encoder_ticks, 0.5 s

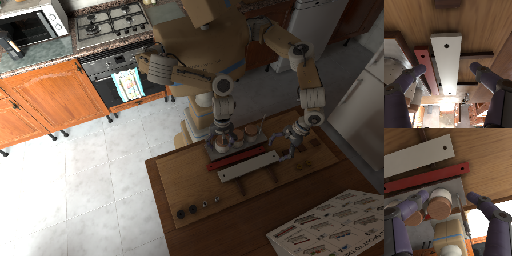R joints 122 0 -117 77 -71 31 -86, 453 -109 167, 8 -3 -100, -32 -95 0, 60, tips 0 -39 146, 0 38 147. L joints 99 8 -116 43 -60 42 -44, 536 127 88, 0 -42 -91, 100 0 0, 69, tips 0 43 146, 0 -43 146. Torso joints 526. Base. Camera 860 -330 963, -55 14 -82, 35 94 -7
3433,2052,711,2927,1240,2396,1065,60,0,-39,146,0,38,147,3176,2140,733,2535,1368,2531,1542,69,0,43,146,0,-43,146,526,0,0,2048

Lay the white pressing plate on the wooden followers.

3380,2003,654,2715,1208,2534,1126,64,0,-41,146,0,41,147,3176,2141,734,2536,1368,2531,1542,68,0,43,146,0,-43,146,526,0,0,2048
